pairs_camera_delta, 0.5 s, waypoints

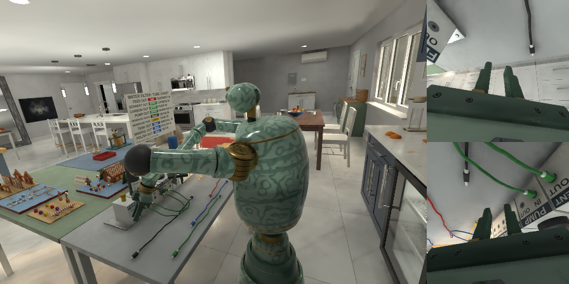R -204 237 1184, -3 70 71, -98 11 -16, 24. L -348 332 890, -37 93 2, 49 21 -84, 24. Base. Camera 654, -8 -96 -27

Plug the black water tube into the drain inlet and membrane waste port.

R: position x=+47 y=+30 z=-16 rotation rx=+3.0 ry=+33.2 rz=+9.4 | L: position x=+27 y=+45 z=-58 rotation rx=-2.5 ry=-34.0 rz=-9.7
